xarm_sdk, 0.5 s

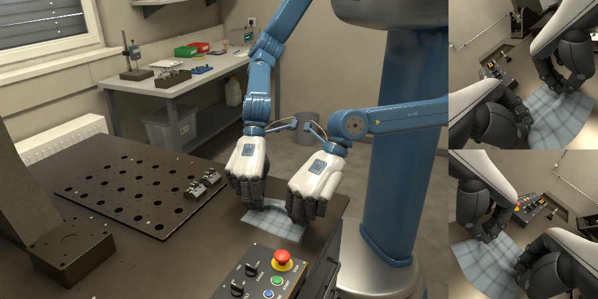R 556 273 8, -5 4 -100, 57 82 1, 0, tips 25 64 172, 34 80 177, 8 75 175, -15 61 80, -31 59 72. L 464 376 8, 5 -5 -100, -86 -51 -2, 0, tips 24 -68 172, 34 -77 178, 8 -65 172, -14 -61 79, -31 -59 72. Camera 784 1075 612, -15 -88 -45, -98 21 -7
right.set_servo_cartesian([556.0, 273.4, 7.7, 179.6, -3.9, 145.4])
right.set_gripper_position(0)
right.move_thumb(24.9, 64.2, 172.4)
right.move_index(34.1, 80.4, 177.4)
right.move_middle(8.3, 74.5, 175.2)
right.move_ring(-14.6, 60.9, 79.5)
right.move_little(-31.1, 59.3, 72.1)
left.set_servo_cartesian([463.9, 376.2, 8.2, -178.9, -3.7, -59.4])
left.set_gripper_position(0)
left.move_thumb(23.9, -68.1, 171.8)
left.move_index(34.4, -77.0, 178.1)
left.move_middle(7.6, -64.5, 172.0)
left.move_ring(-14.2, -60.8, 79.4)
left.move_little(-31.0, -59.4, 72.4)

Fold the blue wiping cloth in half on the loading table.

right.set_servo_cartesian([555.0, 273.0, 11.2, 180.0, -3.8, 145.4])
right.move_thumb(25.9, 91.2, 159.3)
right.move_index(29.9, 61.7, 169.8)
right.move_middle(7.5, 61.6, 168.1)
right.move_ring(-14.2, 60.6, 79.9)
right.move_little(-30.4, 59.2, 72.1)
left.set_servo_cartesian([463.9, 375.4, 18.7, -179.2, -3.6, -59.4])
left.move_thumb(25.9, -93.1, 158.8)
left.move_index(28.7, -57.0, 169.7)
left.move_middle(7.1, -58.6, 168.4)
left.move_ring(-14.3, -60.6, 79.4)
left.move_little(-30.3, -59.4, 72.5)
